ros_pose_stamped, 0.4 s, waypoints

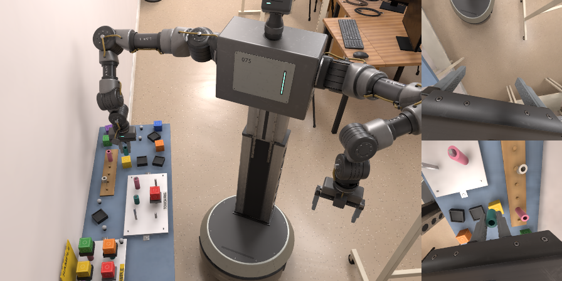R 285 -535 120, 0 0 -100, 48 -88 0, 21. L 465 351 371, 0 0 -100, 0 100 0, 110. Base. Camera 1271 253 1359, -67 -26 -70, -38 93 2
right_pose: {position: {x: 0.2853, y: -0.5346, z: 0.1205}, orientation: {x: 0.969, y: 0.246, z: -0.001, w: 0.000}}
right_gripper: {position: 0.0209}
left_pose: {position: {x: 0.4648, y: 0.3510, z: 0.3713}, orientation: {x: 0.000, y: -1.000, z: 0.000, w: 0.000}}
left_gripper: {position: 0.1100}
base: {forward: 0.0000, left: 0.0000, turn_left: 0.000}

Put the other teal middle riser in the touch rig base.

right_pose: {position: {x: 0.3362, y: -0.3860, z: 0.1216}, orientation: {x: 0.969, y: 0.246, z: -0.002, w: -0.001}}
right_gripper: {position: 0.0004}
left_pose: {position: {x: 0.4646, y: 0.3514, z: 0.3713}, orientation: {x: 0.000, y: -1.000, z: 0.000, w: 0.000}}
base: {forward: -0.0001, left: 0.0000, turn_left: 0.000}
